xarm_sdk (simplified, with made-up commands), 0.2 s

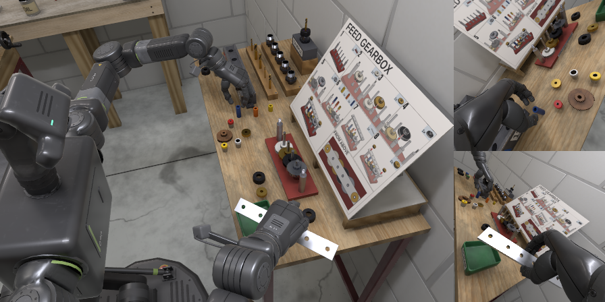R 508 -106 138, 25 28 -93, 62 69 37, 26, tips 15 25 124, 23 66 125, 6 67 125, -10 43 56, -22 42 51. L 488 401 66, 0 0 -100, -90 43 0, 27, tips 15 -26 124, 24 -68 125, 6 -68 125, -10 -40 66, -21 -39 60. Base. Camera 404 -448 782, 2 67 -74, 98 -14 -10
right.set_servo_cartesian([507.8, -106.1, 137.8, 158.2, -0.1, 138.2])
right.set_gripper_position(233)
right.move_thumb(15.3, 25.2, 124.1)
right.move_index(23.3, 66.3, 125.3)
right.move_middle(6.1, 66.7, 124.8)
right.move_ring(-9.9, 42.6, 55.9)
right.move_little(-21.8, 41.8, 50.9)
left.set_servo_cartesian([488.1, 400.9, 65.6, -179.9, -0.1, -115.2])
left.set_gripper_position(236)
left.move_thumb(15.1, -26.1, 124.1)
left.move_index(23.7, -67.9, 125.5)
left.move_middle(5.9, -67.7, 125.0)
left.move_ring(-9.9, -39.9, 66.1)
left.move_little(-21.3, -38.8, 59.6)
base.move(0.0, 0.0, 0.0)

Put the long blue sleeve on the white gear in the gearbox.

right.set_servo_cartesian([507.5, -106.0, 138.4, 158.1, -0.2, 138.2])
right.set_gripper_position(102)
right.move_thumb(17.7, 50.3, 116.0)
right.move_index(21.8, 53.3, 121.3)
right.move_middle(5.6, 56.5, 121.4)
right.move_ring(-10.1, 42.9, 55.8)
right.move_little(-21.5, 41.7, 50.9)
left.set_servo_cartesian([487.7, 400.3, 59.7, -179.9, -0.1, -115.2])
left.set_gripper_position(237)
left.move_thumb(15.3, -26.2, 124.1)
left.move_index(23.7, -67.3, 125.4)
left.move_middle(5.8, -67.1, 124.9)
left.move_ring(-10.0, -39.9, 65.9)
left.move_little(-20.7, -38.9, 59.0)
base.move(-0.1, 0.0, 0.0)
